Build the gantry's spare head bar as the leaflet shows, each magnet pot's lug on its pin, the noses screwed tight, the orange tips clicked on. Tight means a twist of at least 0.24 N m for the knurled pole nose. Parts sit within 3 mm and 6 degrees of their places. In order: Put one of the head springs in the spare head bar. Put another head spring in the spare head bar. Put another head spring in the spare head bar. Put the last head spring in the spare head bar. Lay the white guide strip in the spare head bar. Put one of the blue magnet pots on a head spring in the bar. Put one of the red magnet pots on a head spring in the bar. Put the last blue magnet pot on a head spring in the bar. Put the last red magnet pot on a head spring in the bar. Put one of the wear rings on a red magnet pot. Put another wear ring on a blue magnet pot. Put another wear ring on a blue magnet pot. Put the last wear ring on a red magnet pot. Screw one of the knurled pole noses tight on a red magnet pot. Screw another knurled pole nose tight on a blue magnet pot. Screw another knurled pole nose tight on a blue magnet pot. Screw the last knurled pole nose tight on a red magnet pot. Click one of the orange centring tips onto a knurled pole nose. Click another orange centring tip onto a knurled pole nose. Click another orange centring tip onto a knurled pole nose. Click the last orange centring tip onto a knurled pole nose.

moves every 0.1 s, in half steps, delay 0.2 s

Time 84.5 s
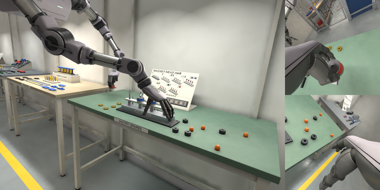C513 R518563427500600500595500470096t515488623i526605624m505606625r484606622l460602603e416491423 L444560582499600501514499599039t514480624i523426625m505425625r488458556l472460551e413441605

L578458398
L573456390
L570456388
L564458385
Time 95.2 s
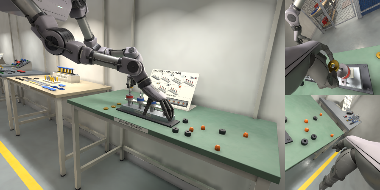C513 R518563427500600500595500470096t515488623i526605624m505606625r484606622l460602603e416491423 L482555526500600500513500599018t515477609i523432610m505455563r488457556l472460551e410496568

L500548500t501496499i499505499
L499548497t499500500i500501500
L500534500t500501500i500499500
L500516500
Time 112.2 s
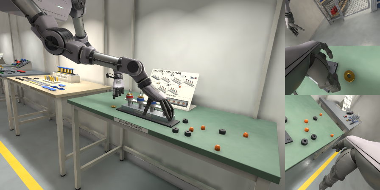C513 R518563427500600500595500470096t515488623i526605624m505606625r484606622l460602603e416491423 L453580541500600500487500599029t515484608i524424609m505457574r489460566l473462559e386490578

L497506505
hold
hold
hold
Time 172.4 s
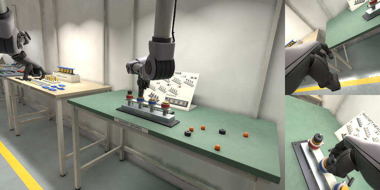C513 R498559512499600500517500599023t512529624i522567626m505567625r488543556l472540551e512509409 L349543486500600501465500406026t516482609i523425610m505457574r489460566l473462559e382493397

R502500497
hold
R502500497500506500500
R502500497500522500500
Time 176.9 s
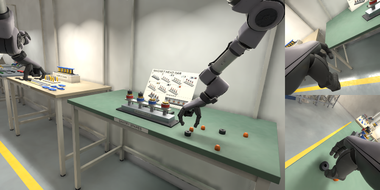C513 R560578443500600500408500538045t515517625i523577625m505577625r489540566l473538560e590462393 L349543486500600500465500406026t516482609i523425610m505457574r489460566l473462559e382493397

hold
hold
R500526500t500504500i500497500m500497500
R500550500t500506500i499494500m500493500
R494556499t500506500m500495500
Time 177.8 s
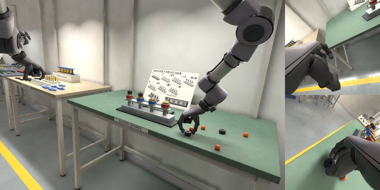C513 R559589443500600500408500538031t515524625i523570625m505570625r489540566l473538560e582476389 L349543486500600500465500406026t516482609i523425610m505457574r489460566l473462559e382493397

Rt502518495i499492498m500493497r500500497
Ri499491498m500492497l500500497
Rt502516496m500492497r500500497
Rt501517495i499490497m500491497r500500497l500500498
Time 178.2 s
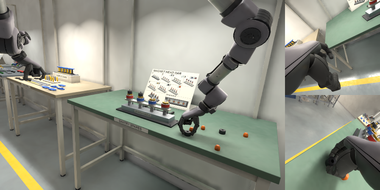C513 R559590443500600500408500538024t515528624i522568625m505567625r489540564l473538558e582476389 L349543486500600500465500406026t516482609i523425610m505457574r489460566l473462559e382493397

Rt501516495l500500498
R500498500t501514496i499491498m500492498r500500497l500500498
Rt502513497i499492499m500493498l500500498
Rr500501497l500501498
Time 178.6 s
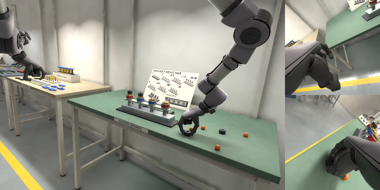C513 R559590443500600500408500539024t514528624i522567625m505567625r489540561l473538555e582476389 L349543486500600500465500406026t516482609i523425610m505457574r489460566l473462559e382493397

Rt501512497i499493498m500494498l500501498
R499488502500496500500t501508498i500495499m500496499r500501498l500501498
R495466504500492500500t500506499i500497499m500498499r500501499l500501498
R477440514500482500500t500504499i500498499l500501499
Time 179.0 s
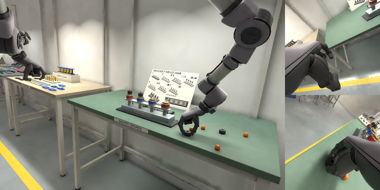C513 R559589443500600500408500538024t515528624i522567625m505567625r488541557l473539553e583475389 L349543486500600500465500406026t516482609i523425610m505457574r489460566l473462559e382493397

R449422529500470500500t500503499m500499499r500501501l500500501
R422416546500460500500r500500502
R405422554499454502500t501507498i500496499m500497499
R401428565499454502500t501512497i500494499m500495498
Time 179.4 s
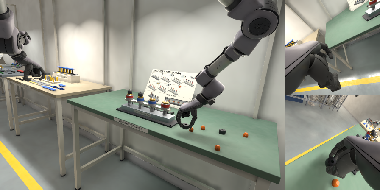C513 R552576447500600500403500523026t514526624i522568625m505567625r488542557l472539552e589466394 L349543486500600500465500406026t516482609i523425610m505457574r489460566l473462559e382493397

R401432575500454500500t502518495i499491498m500492497r500500499
R413432587500454500500t502519495i499490498m500491497r500501498l500501499
R427434596500454500500t502518495
R440432609500454500500t502516496
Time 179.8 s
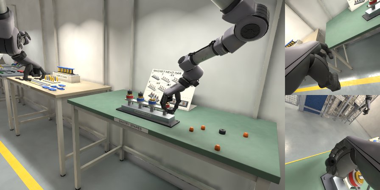C513 R533562461500600500400500490024t515528624i522568625m505567625r488542558l472539553e582476402 L349543486500600500465500406026t516482609i523425610m505457574r489460566l473462559e382493397

R453436617500454500500t501513497i499492498m500493498r500500499l500500499
R466446620500456500500t501511497i500494498m500495498
R470464616498458499500t501509498i500495499m500496499
R475488590498464499500t501507498i500496499m500497499
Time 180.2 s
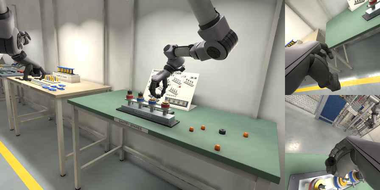C513 R521549483500600501409500459024t515528624i522567625m505566625r488543556l472540551e561491422 L349543486500600500465500406026t516482609i523425610m505457574r489460566l473462559e382493397

R483516551498476499500t501506499
R494526517498486499500t501505499i500496499m500498499r500500501
R501518503t501506499m500497499
Rt501507498
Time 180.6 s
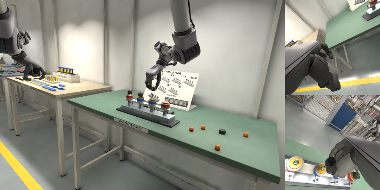C513 R517547499500600500420500440025t515527624i522568625m505567625r488543556l472540551e541493438 L349543486500600501465500406026t516482609i523425610m505457574r489460566l473462559e382493397

Rt500508498
Ri500496499r500500499
R500500500t501510498i500495499m500496499
Rt501511497i500494498m500495498
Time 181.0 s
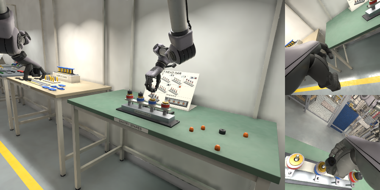C513 R517549499500600499421500439025t515527624i522568625m505567625r488543557l472540551e541493438 L349543486500600500465500406026t516482609i523425610m505457574r489460566l473462559e382493397

R500506500
R502514501502500501500t501510498
R502520501t501511498
R500520500500502500500t501514496i499493498m500494498
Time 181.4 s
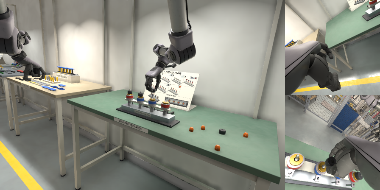C513 R517549499500600500421500439024t514527624i522567625m505567625r488543556l472540551e540493438 L349543486500600500465500406026t516482609i523425610m505457574r489460566l473462559e382493397

R498520499500510500500
R500520500500520500500t502513497
R501520498501546498500t502512497
R500518500500566500500t501509498i500495499m500496499
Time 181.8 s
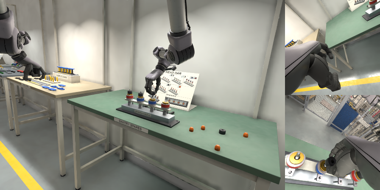C513 R517554499500600500418500443024t514528624i522567625m505567625r488543556l472540551e540494437 L349543486500600500465500406026t516482609i523425610m505457574r489460566l473462559e382493397

R502514497500564500500t500503500i500498500m500499500
R501508498502550501500t499500500i500501500m500501500
R500504500502526501500
Rt500500499i500501500m500501500
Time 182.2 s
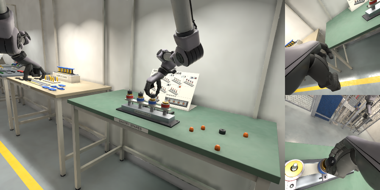C513 R517557499501600500402501479026t514527624i522568625m505567625r488543556l472540551e549495428 L349543486500600500465500406026t516482609i523425610m505457574r489460566l473462559e382493397

R500500500t501499500i500501500
Rt501498500i500502500m500502500
R498500496t501498500
R485496486i500501500
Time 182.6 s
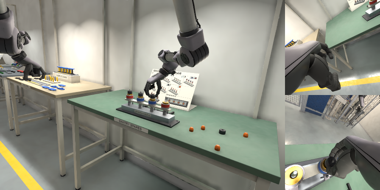C513 R517558499500600500401500487029t514525624i522569625m505569625r488543556l472540551e550495427 L349543486500600500465500406026t516482609i523425610m505457574r489460566l473462559e382493397

R471494475t500498500m500501500r500499504l500499503
R465496473i500499500
R468500480t501504499r500499503
R468500494t501508499
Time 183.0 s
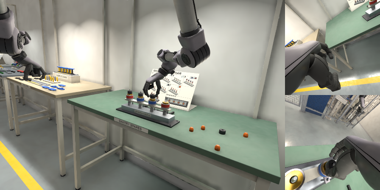C513 R514557495501600500401501486038t514517625i523571625m505570625r488542558l472539553e551496423 L349543486500600500465500406026t516482609i523425610m505457574r489460566l473462559e382493397

R468500506t499510499
R471498520t498510499
R479498530t496508499
R491498537t494504499
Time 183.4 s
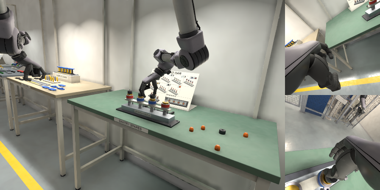C513 R509557493501600500401500487034t519521624i523570625m505571625r488541560l473539554e546498423 L349543486500600500465500406026t516482609i523425610m505457574r489460566l473462559e382493397

R504500535t493499500
R517500529t494496500
R524500522t496493501
R528500508t499492501
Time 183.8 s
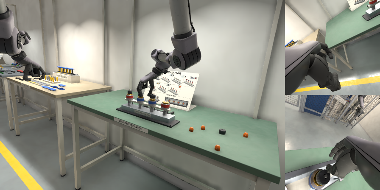C513 R507557500500600500401500487024t514531623i523570625m505571625r488541560l473539554e542498429 L349543486500600500465500406026t516482609i523425610m505457574r489460566l473462559e382493397

R528502494t500491502
R522502480t502493501
R518502471t504493502
R509504463t507495501
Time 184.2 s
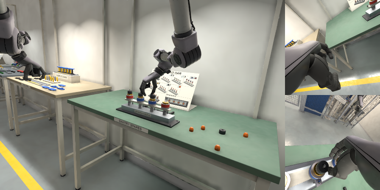C513 R512557502500600500401500486030t508525623i523570625m505571625r488541560l473539554e546496429 L349543486500600501465501406026t516482609i523425610m505457574r489460566l473462559e382493397

R498504461t509500501
R484502469t509505500
R476502478t507509500
R469500493t504510499
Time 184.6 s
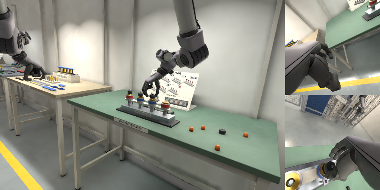C513 R514557495501600500401501486042t513514625i523570625m505571625r488541560l473539554e550497423 L349543486500600500465500406026t516482609i523425610m505457574r489460566l473462559e382493397

R471500505t501510499
R477500519t499507499
R483500527t497505499
R491498534t495502499
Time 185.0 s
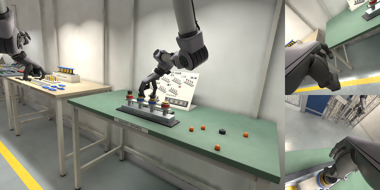C513 R509557494500600500401500487032t520523624i523570625m505571625r488541560l473539554e546499423 L349543486500600500465500406026t516482609i523425610m505457574r489460566l473462559e382493397

R502498534t494498500
R517500529t493495501
R525502520t494492501
R531502507t495490502
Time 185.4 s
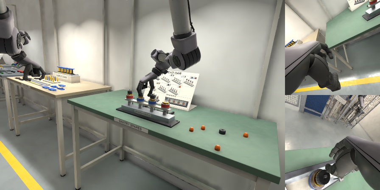C513 R507557500500600500401500487024t518531622i523570625m505571625r488541560l473539554e542498429 L348543486500600500465500406026t516482609i523425610m505457574r489460566l473462559e382493397

R532502494t497489502
R529502480t499489502
R521504470t503490501
R510504464
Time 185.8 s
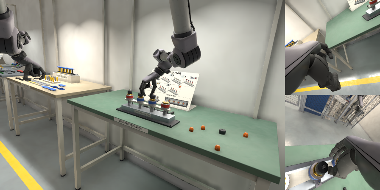C513 R512557502500600501401500486030t508526623i523570625m505571625r488541560l473539554e546496429 L349543486500600501465501406026t516482609i523425610m505457574r489460566l473462559e382493397

R497504463t508499501
R486502470t508504500
R477502476t508508500
R472502492t505511499
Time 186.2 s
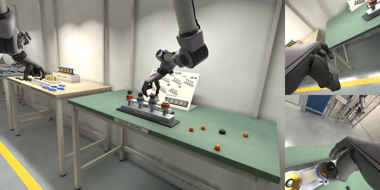C513 R514557496501600500401501486044t511512625i523570625m505571625r488541560l473539554e550497423 L349543486500600500465501406026t516482609i523425610m505457574r489460566l473462559e382493397

R471500505t502513499
R475500517t500510499
R483498527t497509499
R492498535
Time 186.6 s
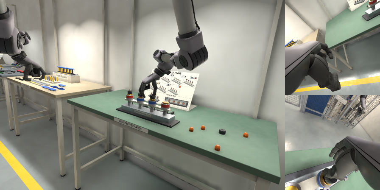C513 R509558494500600500401500487034t521521624i523570625m505571625r488541560l473539554e546499423 L349543486500600500465500406026t516482609i523425610m505457574r489460566l473462559e382493397

R503500537t494500500
R515500528t493496501
R523500519t494493501
R531502507t495491502
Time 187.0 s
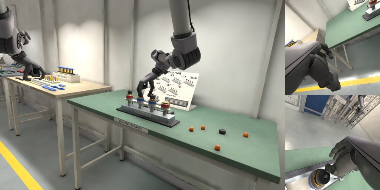C513 R507558500500600500401500487023t518532622i523570625m505571625r488541560l473539554e542498429 L348543486500600500465500406026t516482609i523425610m505457574r489460566l473462559e382493397

R531502496t497489502
R529504480t499488502
R522504472t502489502
R515504476t505492501
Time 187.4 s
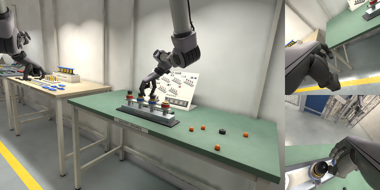C513 R511557502500600501401500486028t509527623i523570625m505571625r488541560l473539554e545496429 L349543486500600501465501406026t516482609i523425610m505457574r489460566l473462559e382493397

R505504484t508498501
Rt508502500
Rt508505500
Rt507508499
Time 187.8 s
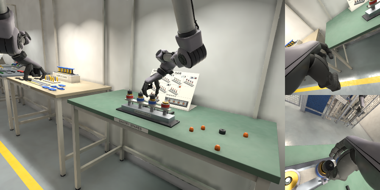C513 R514558499500600500401500486041t511514625i523570625m505571625r488541560l473539554e548496427 L349543486500600500465501406026t516482609i523425610m505457574r489460566l473462559e382493397

Rt505509499
Rt504511499
Rt503512499
Rt502513499
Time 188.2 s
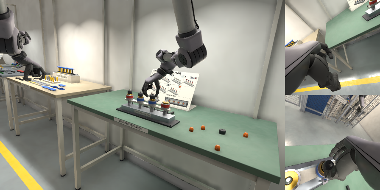C513 R514558498501600500401501486040t516515625i523570625m505571625r488541560l473539554e548496427 L349543486500600500465501406026t516482609i523425610m505457574r489460566l473462559e382493397

R495500490t502514498
R490500478t501514498
R485502472t502515497
R477500476t501516497
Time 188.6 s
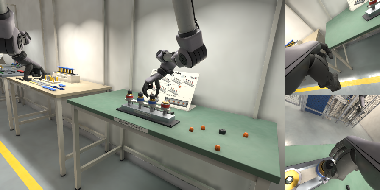C513 R515558498501600500401501486038t516517625i523570625m505571625r488541560l473539554e549496425 L349543486500600501465501406026t516482609i523425610m505457574r489460566l473462559e382493397

R470500488t500515497
R469498500t498511498
R474500512t497503500
R482500522t498493502i500501500r500499503l500499503
